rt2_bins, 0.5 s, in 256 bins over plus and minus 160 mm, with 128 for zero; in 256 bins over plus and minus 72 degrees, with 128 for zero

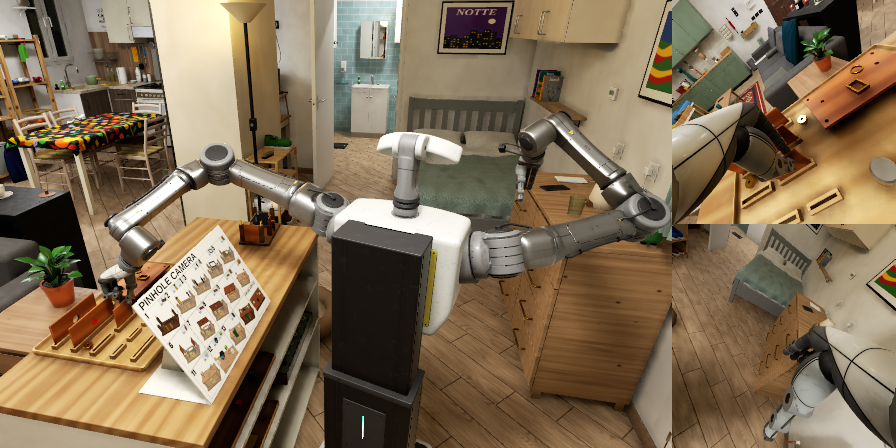R 546 -237 327, 0 0 -100, 100 0 0, 104, tips 9 -10 133, 25 112 135, 7 113 135, -11 113 131. L -234 747 81, 0 0 -100, 26 -97 0, 0, tips 17 -39 135, 17 -62 136, 7 -48 80, -11 -44 71. Base. Camera -877 -262 808, 81 40 -42, 44 -90 0

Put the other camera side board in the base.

0 128 128 128 128 128 128 0 128 128 128 128 128 128 128 128 128 128 128 128 128 128 143 128 128 128 255 130 109 121 131 148 120 128 128 125 128 128 126 128 128 128
